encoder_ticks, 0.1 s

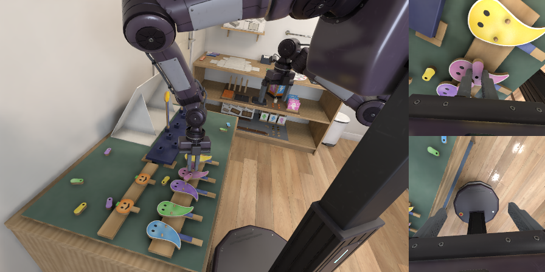R joints 0 1 -32 114 1 -113 31, 374 -36 1039, 0 0 -100, 0 -100 0, 110. L joints 42 70 -99 101 -47 -22 106, 235 352 843, -16 3 -99, -15 -99 -1, 15. Torso joints 924. Base. Camera -296 553 1383, 75 -33 -57, -33 -94 11
2044,2055,1683,3346,2057,757,2405,110,2530,2839,925,3200,1508,1796,3257,15,924,0,0,2048

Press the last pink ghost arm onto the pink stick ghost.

2044,2055,1683,3346,2057,757,2405,110,2527,2837,924,3195,1513,1796,3253,0,924,0,0,2048
